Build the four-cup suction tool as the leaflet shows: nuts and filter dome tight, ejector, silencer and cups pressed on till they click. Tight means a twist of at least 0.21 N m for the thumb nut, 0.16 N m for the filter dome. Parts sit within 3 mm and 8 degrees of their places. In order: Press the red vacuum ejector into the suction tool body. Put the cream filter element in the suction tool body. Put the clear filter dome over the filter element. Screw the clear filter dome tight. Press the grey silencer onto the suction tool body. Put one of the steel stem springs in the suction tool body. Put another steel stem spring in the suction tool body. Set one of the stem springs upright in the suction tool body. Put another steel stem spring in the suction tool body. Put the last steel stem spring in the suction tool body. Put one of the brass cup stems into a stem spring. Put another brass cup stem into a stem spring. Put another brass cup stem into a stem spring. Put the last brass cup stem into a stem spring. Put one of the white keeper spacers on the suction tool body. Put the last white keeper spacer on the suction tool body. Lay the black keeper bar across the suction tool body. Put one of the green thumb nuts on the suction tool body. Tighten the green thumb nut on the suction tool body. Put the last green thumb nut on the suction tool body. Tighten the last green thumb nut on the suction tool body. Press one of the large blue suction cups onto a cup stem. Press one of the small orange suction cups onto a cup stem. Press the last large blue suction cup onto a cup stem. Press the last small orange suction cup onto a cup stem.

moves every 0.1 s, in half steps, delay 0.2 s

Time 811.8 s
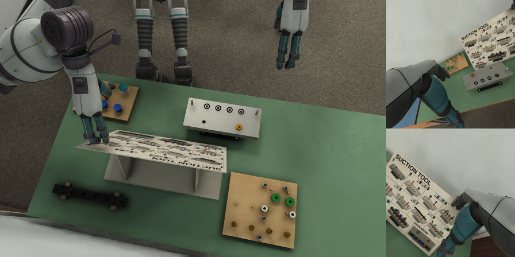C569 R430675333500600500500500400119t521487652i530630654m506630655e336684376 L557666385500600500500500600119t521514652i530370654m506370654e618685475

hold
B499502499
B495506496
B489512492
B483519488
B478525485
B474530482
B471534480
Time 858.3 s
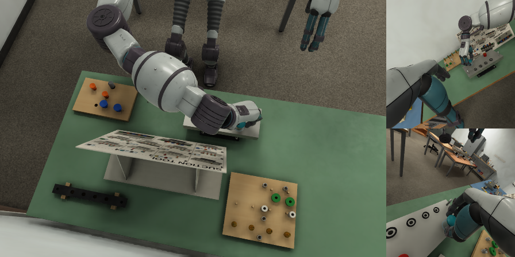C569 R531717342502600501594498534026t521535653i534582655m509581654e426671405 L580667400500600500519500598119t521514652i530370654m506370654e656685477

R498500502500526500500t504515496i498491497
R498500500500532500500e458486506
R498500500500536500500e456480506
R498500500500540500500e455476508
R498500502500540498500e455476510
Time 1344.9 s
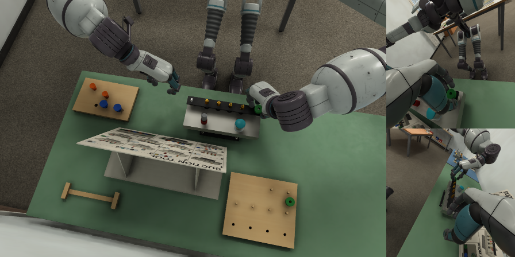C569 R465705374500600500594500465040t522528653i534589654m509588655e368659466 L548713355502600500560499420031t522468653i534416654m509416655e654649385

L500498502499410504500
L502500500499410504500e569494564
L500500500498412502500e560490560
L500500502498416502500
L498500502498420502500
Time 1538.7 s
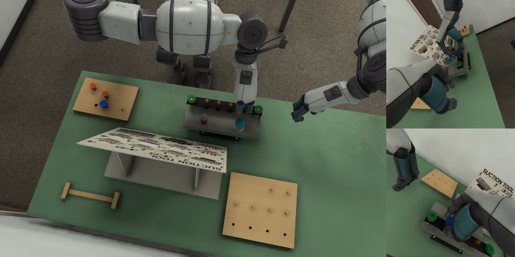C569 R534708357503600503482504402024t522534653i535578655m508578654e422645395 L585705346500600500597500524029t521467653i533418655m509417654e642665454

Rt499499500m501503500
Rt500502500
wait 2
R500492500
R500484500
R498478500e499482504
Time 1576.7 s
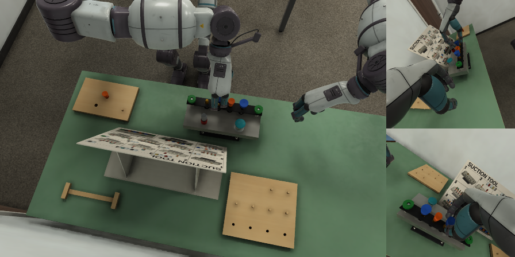C569 R514705361500600501481501402018t521538653i534576654m509578654e404646397 L585705346500600500597500524029t521467653i533418655m509417654e642665454

R500504500502500502500t503527490i498486495m499488495
Rt503528490m499487495
R500502500i498485494
R500502500i497485495m500486495
R500504500
R500504500
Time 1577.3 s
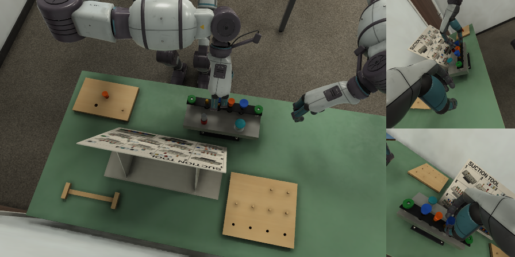C569 R514706361499600502481502402017t521539653i534575654m508578654e404646397 L585705346500600500597500524029t521467653i533418655m509417654e642665454

R500504502
hold
R500502500
R500502500
R500504500
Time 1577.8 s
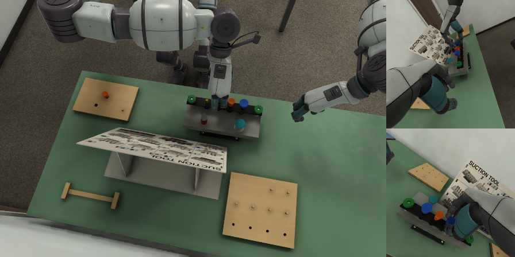C569 R514707362499600502481502402017t521539653i534575655m509578655e404647397 L585705346500600500597500524029t521467653i533418655m509417654e642665454

R500504500
R500504500
R500504500
hold
hold
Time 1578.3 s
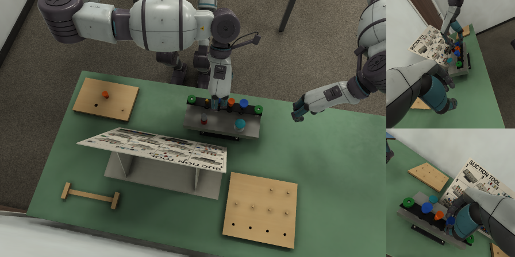C569 R514708362499600502481502402017t521539653i534575655m509578655e404647397 L585705346500600500597500524029t521467653i533418655m509417654e642665454

hold
R500502500t504531488i497483494m499484493e500492502
R500504500t504532488e500492502
R500506500i497482493
hold
R500508500
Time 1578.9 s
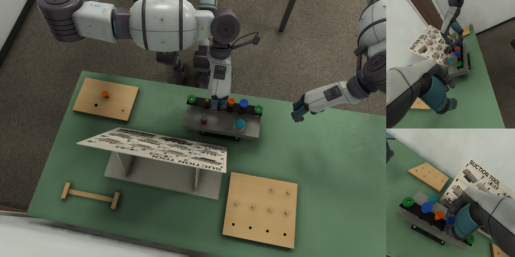C569 R514708361499600502481502402017t521539653i534575654m508577654e404646397 L585705346500600500597500524029t521467653i533418655m509417654e642667454

R500510500
R500512500
hold
R500514500
R500518500
hold
R500520500
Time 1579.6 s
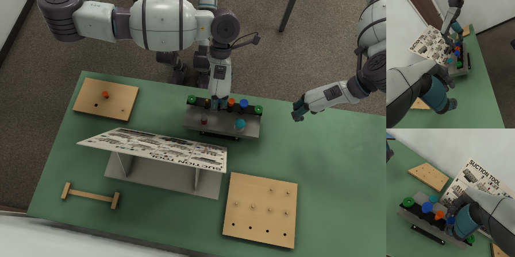C569 R514708362499600502481501402016t521539653i534574654m508577654e404646397 L585704347500600500597500524029t521467653i533418655m509417654e642667454

Rt504533487i497484494
R500522500
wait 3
R500520498t504530489i497485495m500486494
R500518498t503528490i497486495m500487495
R500516498t503526491i497487496m500488495
R502512500
R502510500t503525492i498488496m499489496
R500508498t503524492
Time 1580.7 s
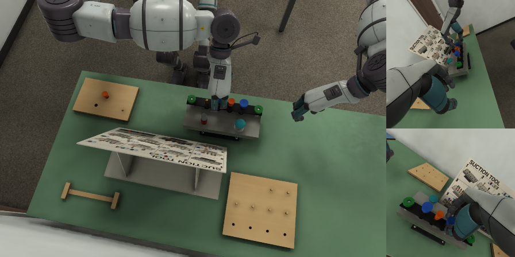C569 R514708362499600502481502402017t521539653i534575654m509577654e404647397 L585704347500600500597500524029t521467653i533418655m509417654e642667454

R500506498t503523492
R500504498m500489496
R500504500
R500502500
R500500500
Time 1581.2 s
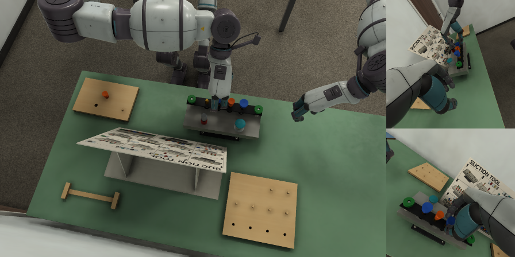C569 R514708361499600502481502402017t521539653i534575654m508578654e404647397 L585705346500600500597500524029t521467653i533418655m509417654e642667454

hold
R500500500
hold
hold
Rt502522493
hold
hold
R500498500
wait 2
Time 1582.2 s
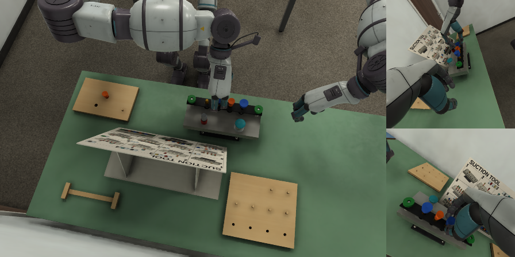C569 R514708361499600502481502402017t521539653i534575654m509578654e404647397 L585705346500600500597500524029t521467653i533418655m509417654e642667454

R498498500
hold
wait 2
R500500500
hold
R500502502
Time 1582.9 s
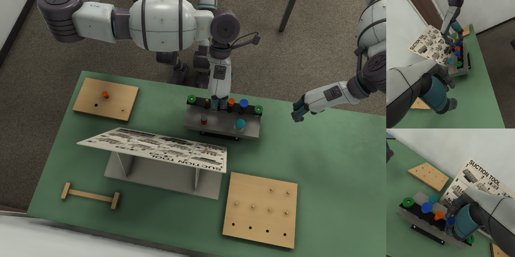C569 R514708361499600502481502402017t521539653i534575654m509578654e404647397 L585705346500600500597500524029t521467653i533418655m509417654e642667454

Rt502517495i498491497m500492497
Rt501506499i499497499m500497499
R500502500t500499500i500501500m500501500
hold
Ri500501500m500501500
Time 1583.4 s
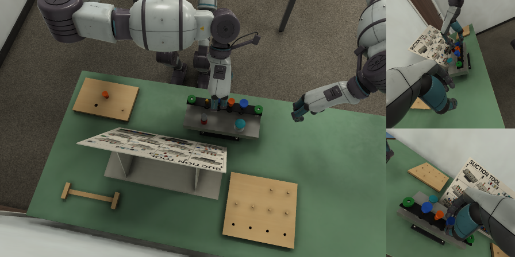C569 R514708362499600502481502402020t521537653i534576655m509579654e404647397 L585705346500600500597500524029t521467653i533418655m509417654e642667454

Rt500500499i500501500m500501500
Rt500498500i500503500m500503500
Rt500493500i500509500m500507500
Rt500491501i499510500m500509500
Rt500494500i499507500m500505500
Rm500501500
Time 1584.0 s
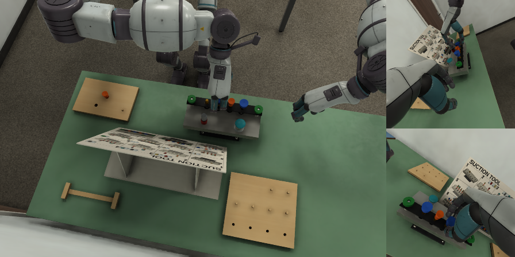C569 R514708362499600502481502402034t521531653i534584655m509586654e404647397 L585705346500600500597500524029t521467653i533418655m509417654e642667454

hold
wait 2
R500492500
R500484500
R500478500
R500478500
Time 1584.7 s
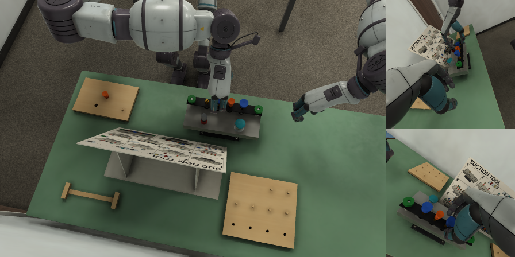C569 R514707362499600502481502402038t521529653i533587655m509587654e404646397 L585705346500600500597500524029t521467653i533418655m509417654e642667454

R496478501
R490478502e491484506
R474480505498500500500e473484509
R457482508496500499500e456488512
R433488513e430496517
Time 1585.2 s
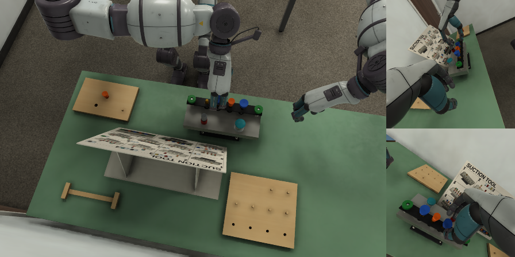C569 R513702362499600502481502402038t521529653i533587655m509587654e402643398 L585705346500600500597500524029t521467653i533418655m509417654e642667454

R415492516498500498500e415496524
R404498520e406498530
R402502522e405502534
R404504522e407508536
R404508520e408512540
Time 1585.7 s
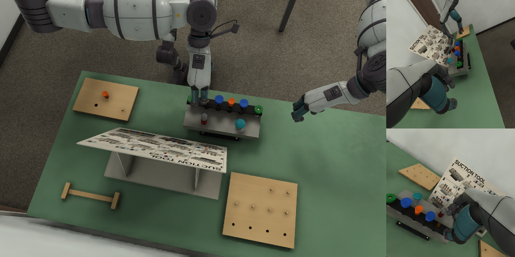C569 R494700366500600499481499402038t521529653i533587655m509587654e381642405 L585705346500600500597500524029t521467653i533418655m509417654e642666454

R406502518e409506546
R404508522e410510550
R404504522t501501500i500499500e411510555
R404508520e411514557 Le500496500
R404516518e414522561
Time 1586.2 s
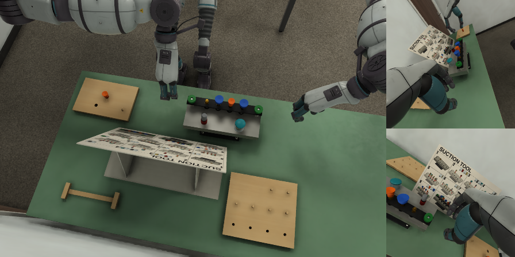C569 R470701371501600499481499402038t521529653i533587655m509587654e358645416 L585705346500600500597500524029t521467653i533418655m509417654e642667454

R405516514e415518567
R403528514e416528571
R405524512e420528574
R405524512e425530577
R405520512e428526583
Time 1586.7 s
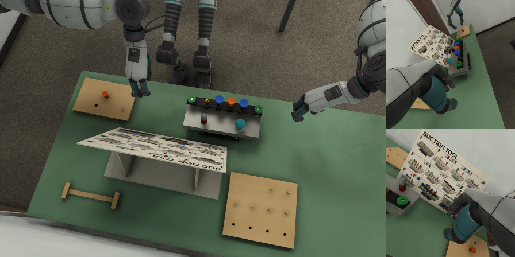C569 R446705375500600499481500402036t522530653i533586655m509587654e336651433 L585705346500600500597500524029t521467653i533418655m509417654e642667454

R403524514e431528588
R405524514e436528591
R411524513e443528588
R419522511e452524582
R439524511e469520561
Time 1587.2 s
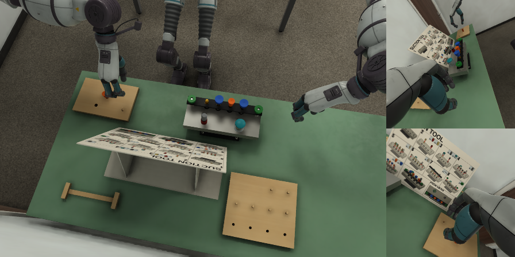C569 R422711378500600500481500402036t522530653i533586655m509587654e320658455 L585705346500600500597500524029t521467653i533418655m509417654e642667454

R461520507
R477522506
R482520503
R482518503
R482520503
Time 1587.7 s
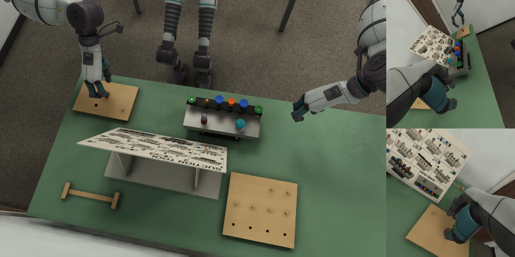C569 R410717381500600500481500402036t522530653i533586655m509587654e314662466 L585705346500600500597500524029t521467653i533418655m509417654e642666454

R487520505
R488520502
R490520502
R490522500
R490522502
